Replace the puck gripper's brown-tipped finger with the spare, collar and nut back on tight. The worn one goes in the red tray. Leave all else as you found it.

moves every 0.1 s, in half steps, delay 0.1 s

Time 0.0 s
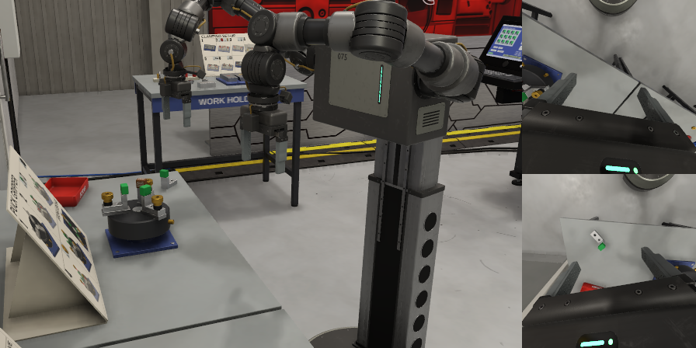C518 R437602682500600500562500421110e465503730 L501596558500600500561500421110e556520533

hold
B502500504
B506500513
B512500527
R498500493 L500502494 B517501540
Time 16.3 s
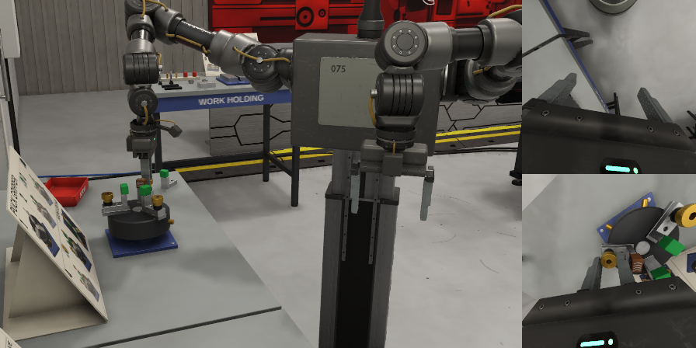C518 R426624607500600500503500400027e421521658 L557596489500600500597500474110e616520501

R502498501500500500500
R500500500
R500500500500508500500
R500500500500550500500
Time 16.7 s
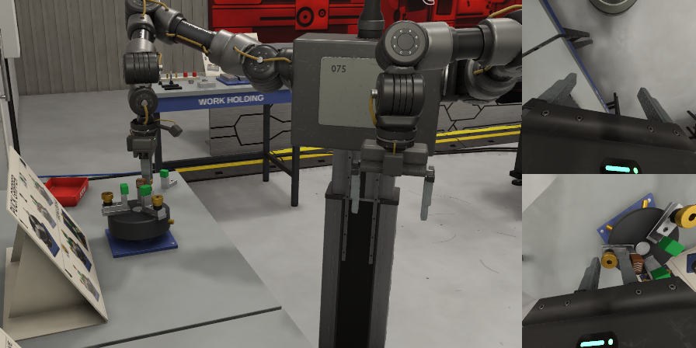C518 R427624607500600500503500400033e421521658 L557596489500600500597500474110e616520501

R500500500500596500500
R500500500500624500500
R500500500500632500500
R500500500500634500500e500502500
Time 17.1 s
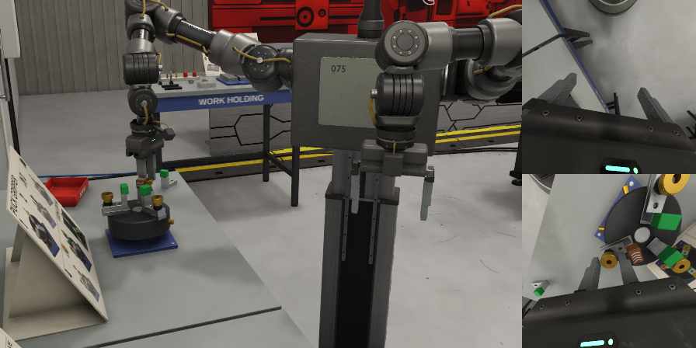C518 R427624607500600500454500411033e421521658 L557596489500600500597500474110e616520501

R500500500500634500500
R500500500500634500500
R501500502500632500500
R502498501500632500500
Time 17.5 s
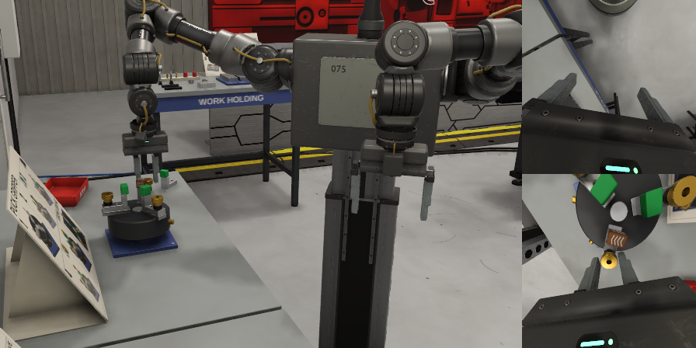C518 R426624607500600500402500481033e421521658 L557596489500600500597500474110e616520501

R502498501500634500500
R501500498500634500500
R500500500500634500500
R500500500500632500500
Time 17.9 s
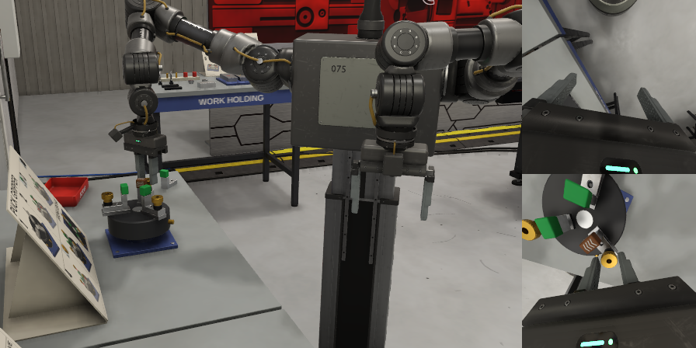C518 R427624607500600500424500565033e421520657 L557596489500600500597500474110e616520501

R500500500502632501500e497502497
R500500500500632500500
R500500500500632500500
R500500500500634500500
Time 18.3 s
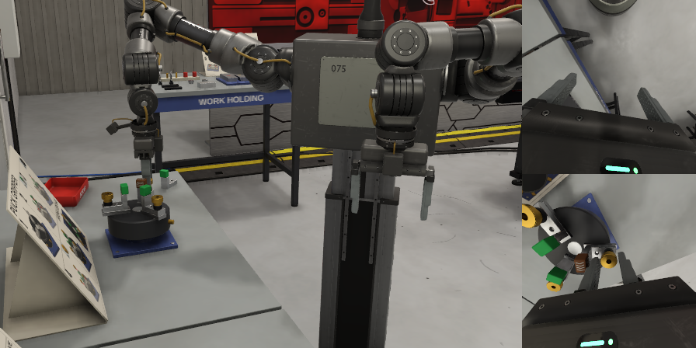C518 R427624607500600500502500600033e421520657 L557596489500600500597500474110e616520501

R502500501500632500500
R500500500500634500500
R500500500500634500500
R500500500500632500500
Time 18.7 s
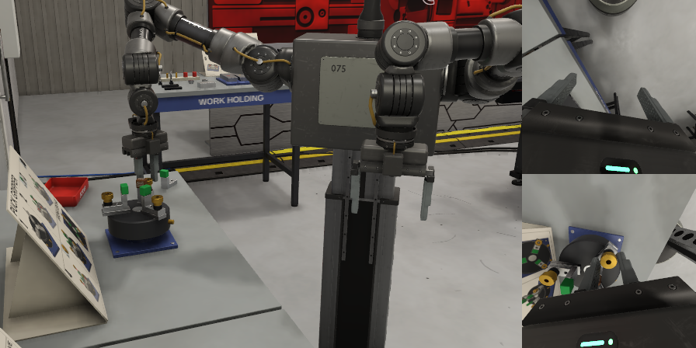C518 R427624607500600500580500561033e421518657 L557596489500600500597500474110e616520501

R500500500500634500500
R500500500500632500500e500502500
R502500501500626500500
R502500501501584498500
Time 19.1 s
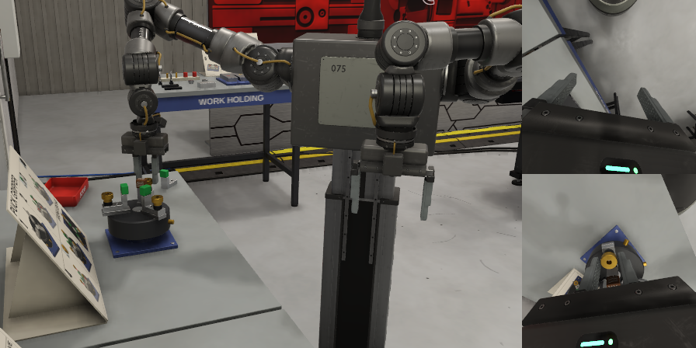C518 R426624607500600500597500476033e421518656 L557596489500600500597500474110e616520501

hold
R500498500500506500500
hold
hold
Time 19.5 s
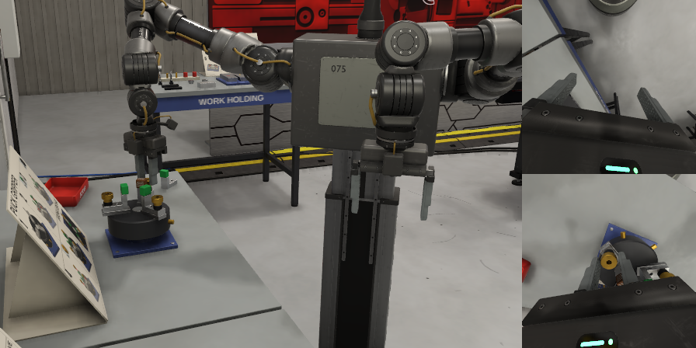C518 R426624607500600500582500442033e421518656 L557596489500600500597500474110e616520501

R500500500500500500467
hold
hold
hold
hold
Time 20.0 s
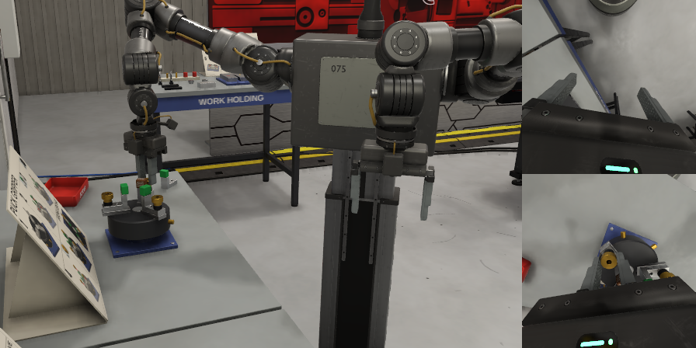C518 R426624607500600500582500442027e421518656 L557596489500600500597500474110e616520501

hold
R500500500500474500500
R500500500500426500500
R500500500500386500500
R500500500500368500500
